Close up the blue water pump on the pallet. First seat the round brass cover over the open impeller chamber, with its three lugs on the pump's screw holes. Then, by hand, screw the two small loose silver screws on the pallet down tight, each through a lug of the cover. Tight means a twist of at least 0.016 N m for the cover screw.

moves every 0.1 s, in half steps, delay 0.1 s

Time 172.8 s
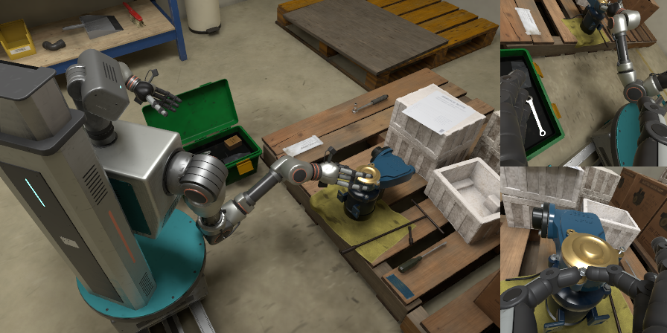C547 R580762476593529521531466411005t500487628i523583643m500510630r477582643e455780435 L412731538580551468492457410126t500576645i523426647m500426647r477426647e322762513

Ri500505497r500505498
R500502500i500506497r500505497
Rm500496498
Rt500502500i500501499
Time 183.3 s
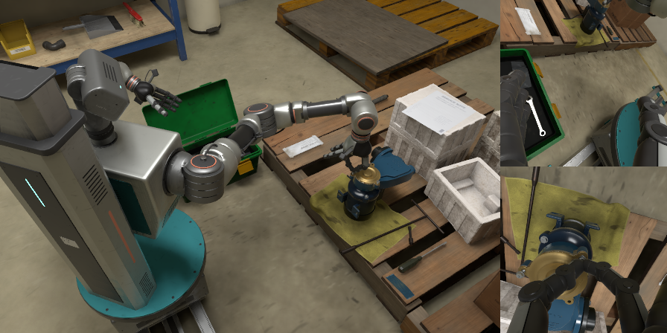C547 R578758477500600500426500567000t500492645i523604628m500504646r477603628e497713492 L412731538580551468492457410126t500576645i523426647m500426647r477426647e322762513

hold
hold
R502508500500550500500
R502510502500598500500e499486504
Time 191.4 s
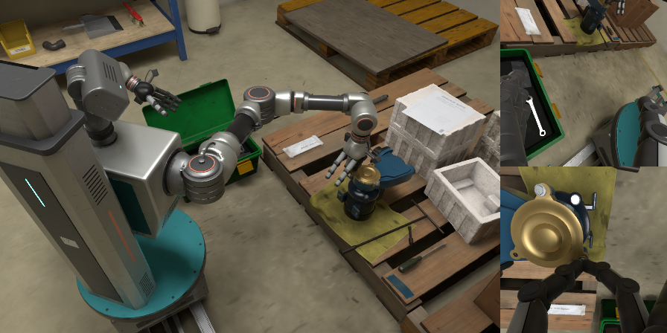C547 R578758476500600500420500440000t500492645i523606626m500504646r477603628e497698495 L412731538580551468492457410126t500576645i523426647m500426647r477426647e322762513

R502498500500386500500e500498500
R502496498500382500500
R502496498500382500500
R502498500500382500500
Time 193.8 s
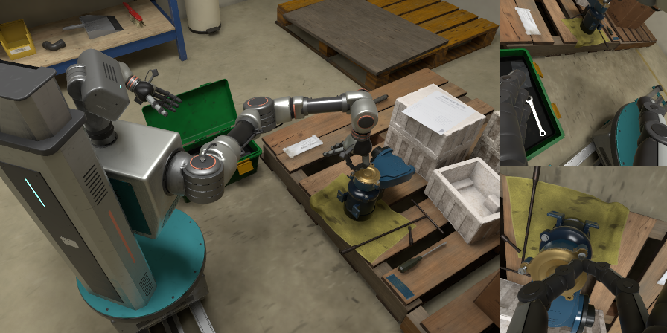C547 R578756477500600500425500567000t500492645i523606626m500504646r477603628e497707493 L412731538580551468492457410126t500576645i523426647m500426647r477426647e322762513

R500502500
R500514500
R500526500500508500500
R500522500500550500500e500502500
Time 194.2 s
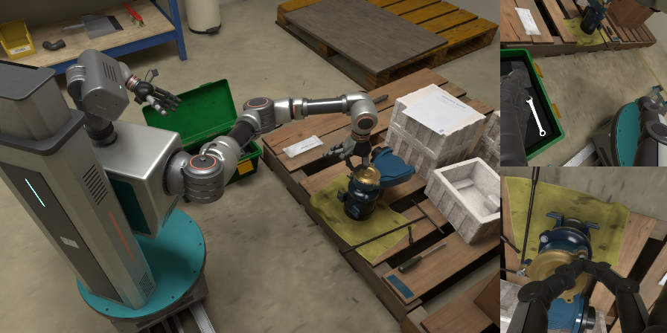C547 R578758477500600500426500568000t500491645i523606626m500504646r477603628e497708493 L412731538580551468492457410126t500576645i523426647m500426647r477426647e322762513

R502512500500594500500e502488502
R502512500500614502500e500490502
R502512500500618500500e504492501
R502512500500620500500e498494502
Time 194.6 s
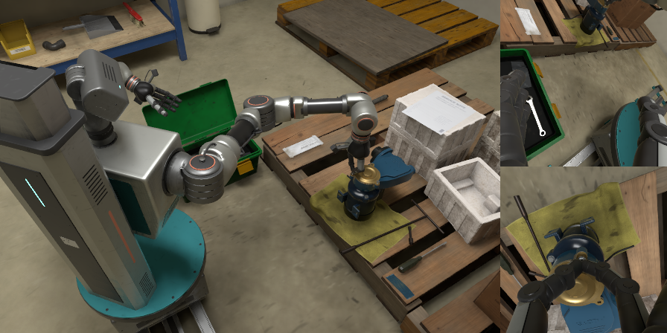C547 R579758477500600500486500599000t500491645i523606626m500503645r477603628e497706494 L412731538580551468492457410126t500576645i523426647m500426647r477426647e322762513

R500512500500620500500e498494502
R500512498500620500500e502494500
R500512498500620500500e502494500
R500512498500618500500e502494500
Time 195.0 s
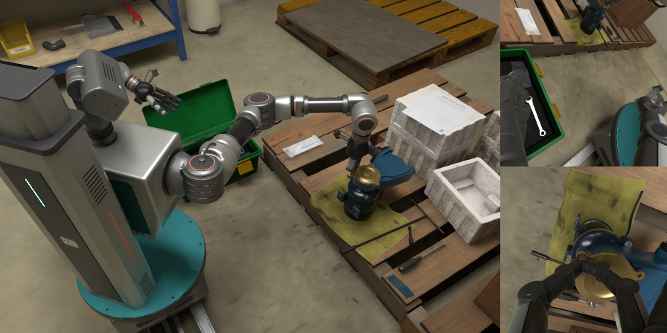C547 R579758477501600499569500572000t500491645i523606626m500503645r477603628e498704494 L412731538580551468492457410126t500576645i523426647m500426647r477426647e322762513

R500512498500618500500
R500510500500620500500
R498512500500620500500
R498512500502618500500e498494502
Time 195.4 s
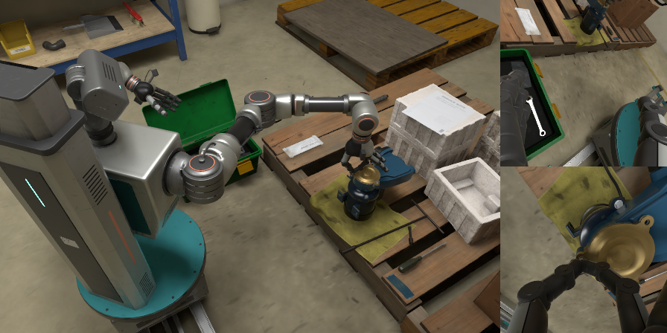C547 R579758476500600499600500491000t500491645i523606626m500503645r477603628e498702494 L412731538580551468492457410126t500576645i523426647m500426647r477426647e322762513

R498512500502618500500e498492502
R498512500500620500500e498494502
R498512500500620500500
R498512502500618500500
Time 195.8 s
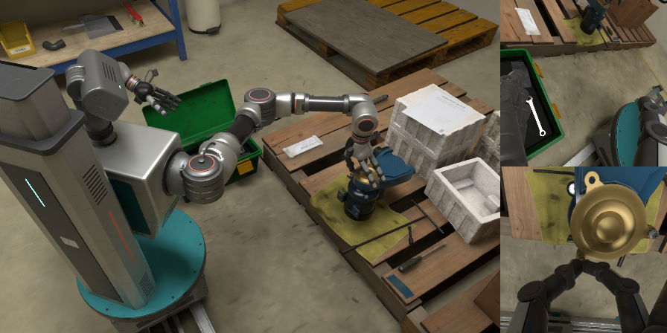C547 R579758476501600500555499417000t500491645i523606626m500503645r477603628e498700494 L412731538580551468492457410126t500576645i523426647m500426647r477426647e322762513

R498512502500618500500
R500512502500620500500
R500512502502620500500e502492500
R500512502502620500500
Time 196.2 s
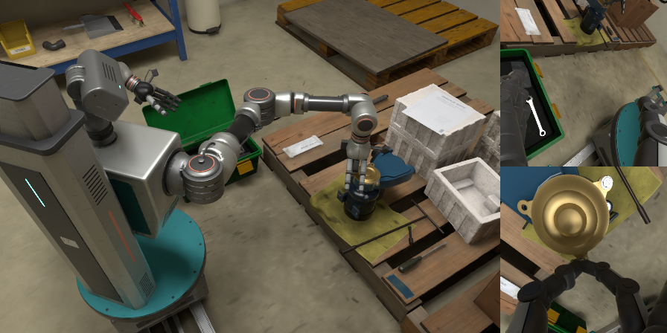C547 R578758476500600500459500409000t500491645i523606626m500503645r477603628e497699495 L412731538580551468492457410126t500576645i523426647m500426647r477426647e322762513

R498510502500610500500
R500502502500568500500
R500492502500518500500
R500490502500456502500
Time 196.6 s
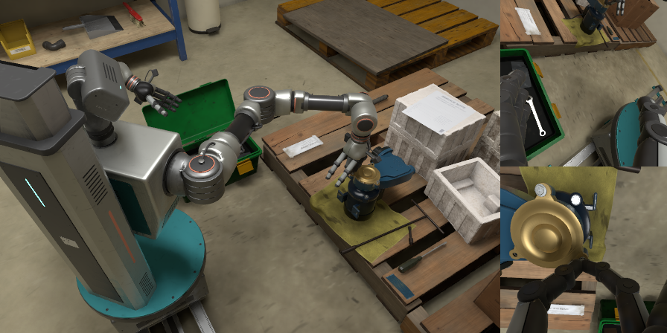C547 R578758476500600500420500440000t500491645i523606626m500503646r477603628e497698495 L412731538580551468492457410126t500576645i523426647m500426647r477426647e322762513

R500492500500406502500e504494499
R502496498500386500500e500496500
R502496498500382500500
R502496500500382500500
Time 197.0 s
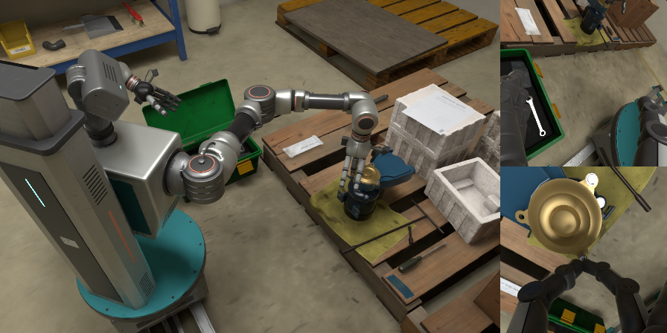C547 R579756476500600499486499401000t500491645i523606626m500503646r477603628e497698495 L412731538580551468492457410126t500576645i523426647m500426647r477426647e322762513

R502498500500382500500e504500499
R500498500500382500500
R500500500500382500500
R502500500500382502500
